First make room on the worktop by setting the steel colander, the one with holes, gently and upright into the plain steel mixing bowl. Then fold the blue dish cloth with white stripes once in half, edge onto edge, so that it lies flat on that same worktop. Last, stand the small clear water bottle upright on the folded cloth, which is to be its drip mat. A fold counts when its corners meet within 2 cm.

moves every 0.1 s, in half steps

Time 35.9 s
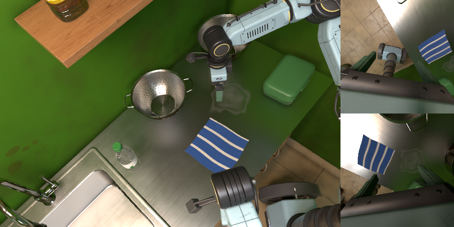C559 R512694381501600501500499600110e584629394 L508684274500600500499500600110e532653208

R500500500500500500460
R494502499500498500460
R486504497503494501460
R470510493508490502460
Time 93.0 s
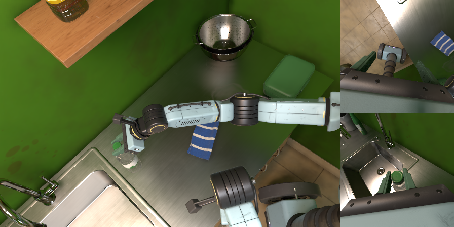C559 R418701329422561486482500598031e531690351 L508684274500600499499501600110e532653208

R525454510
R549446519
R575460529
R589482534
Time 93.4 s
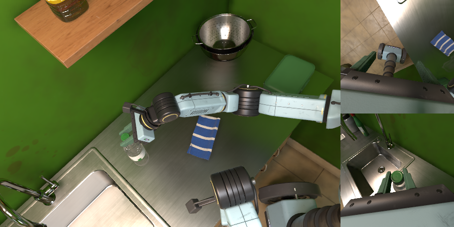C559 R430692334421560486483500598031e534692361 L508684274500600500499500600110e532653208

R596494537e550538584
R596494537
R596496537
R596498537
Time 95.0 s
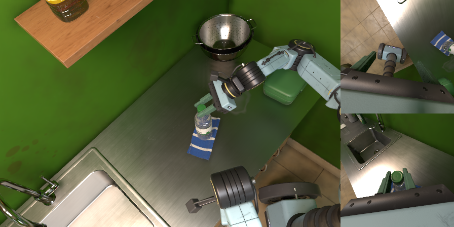C559 R492698358421560486482501598031e588697409 L508684274500600499499501600110e532653208

hold
hold
hold
R502500499
R502504499
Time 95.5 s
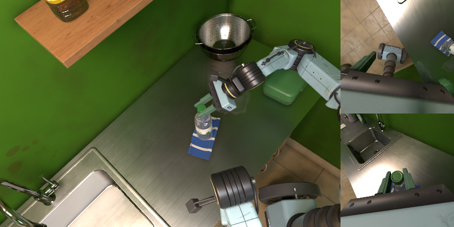C559 R492699358421560486483501598031e588697409 L508684274500600499499501600110e532653208

R502508499
R501508502
R501508502
R500508500
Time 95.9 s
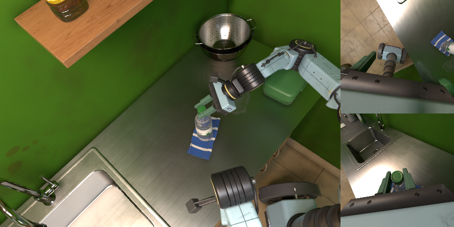C559 R492700358421560486482501598031e589697409 L508684274500600499499501600110e532653208

R502510499
R500498500
hold
hold
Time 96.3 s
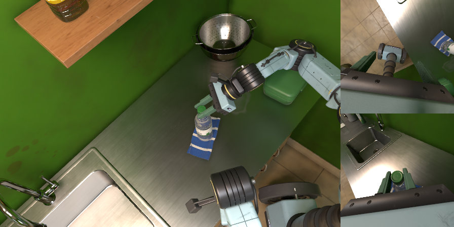C559 R492701359421560486483501598030e589697409 L508684274500600499499501600110e532653208

R502498499
hold
hold
R500500500500500500517
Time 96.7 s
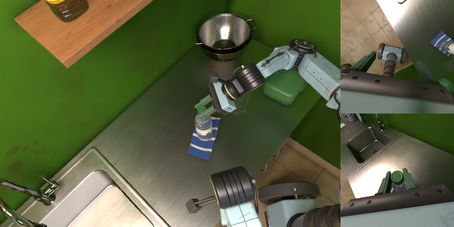C559 R492701358421560486483501598030e589697409 L508684274500600499499501600110e532653208

hold
hold
hold
hold
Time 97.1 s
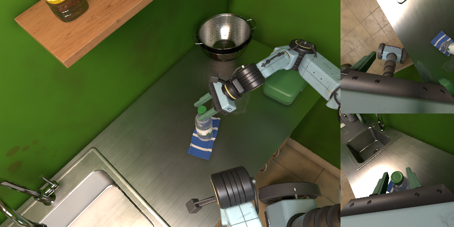C559 R492700358421560486483501598047e589697409 L508684274500600499499501600110e532653208

hold
R504492500500500500522
R510480501
R518460503
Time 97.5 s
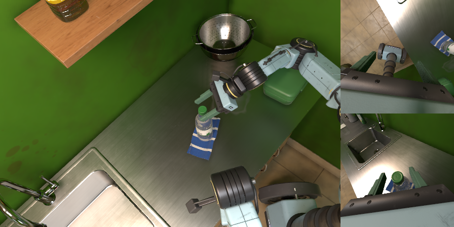C559 R493698358421560486483501598063e589696409 L508684274500600499499501600110e532653208

R524444509502498499500
R530438526
R532436544e547442518
R527448551e540470511
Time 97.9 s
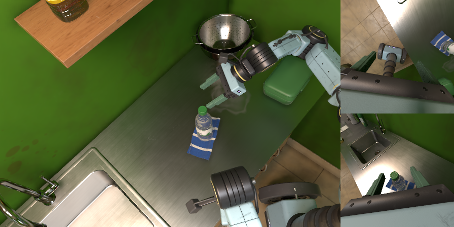C559 R500683366421560486482500598069e595686412 L508684274500600500499500600110e532653208

R521460553500500500500e520512502
R514476541e502528496
R509484525
R505492511
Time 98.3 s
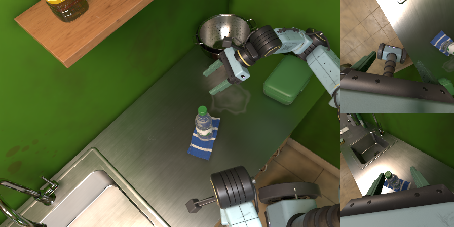C559 R503678373422560485482500598069e597689412 L508684274500600500499500600110e532653208

hold
hold
hold
hold
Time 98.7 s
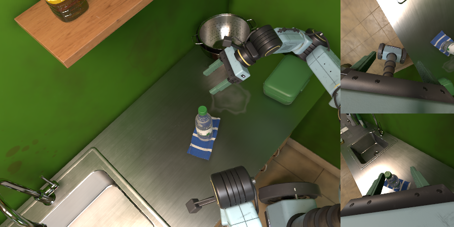C559 R503679373422560485482500598069e597690412 L508684274500600499499501600110e532653208

hold
hold
hold
hold
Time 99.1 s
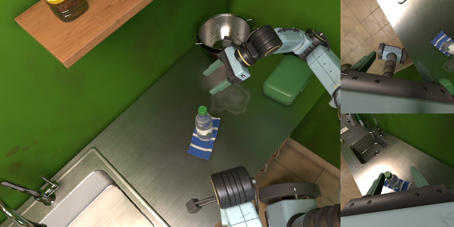C559 R503679373422560486482500598069e597690412 L508684274500600499499501600110e532653208

done
